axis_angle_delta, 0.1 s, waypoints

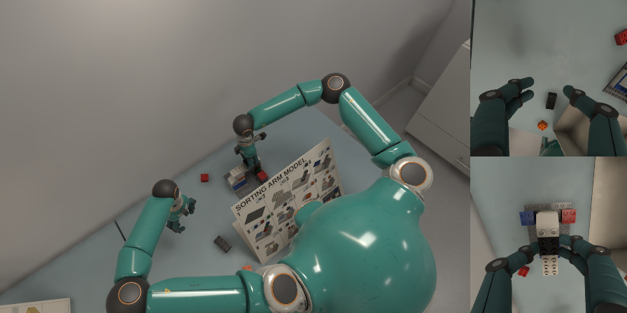R 486 -2 930, 0 0 -100, -100 6 0, 25, tips 0 -21 144, 12 21 145, -12 21 146. L 433 315 952, 0 0 -100, 34 -94 0, 46, tips 0 32 146, 12 -31 147, -12 -31 147. Base. Camera 4 304 1932, 46 -24 -86, -59 -80 -9

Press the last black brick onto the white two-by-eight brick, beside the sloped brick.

right position: 0.0 0.0 0.1; rotation: 0.99 0.10 -0.06 0.4; gripper: 1.2; thumb: 0.0 -0.1 0.0; index: 0.0 0.1 0.0; middle: 0.0 0.1 0.0
left position: 0.1 0.0 0.0; gripper: 4.4; thumb: 0.0 0.0 0.0; index: 0.0 0.1 0.0; middle: 0.0 0.0 0.0
base: -0.1 0.0 0.0
